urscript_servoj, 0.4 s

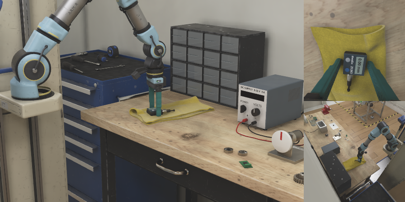R joints 18 33 2 117 -2 29 6, 607 -261 922, 1 0 -100, 35 94 0, 62. Torso joints 723. Camera -634 -1681 1501, 63 73 -28, 76 -65 -1
servoj([0.3147, 0.5807, 0.0349, 2.0466, -0.0353, 0.5051, 0.0981])
rq_move(59)
set_torso([0.723])

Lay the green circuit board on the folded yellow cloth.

servoj([0.3214, 0.5448, 0.0374, 2.0384, -0.0338, 0.5503, 0.0920])
rq_move(46)
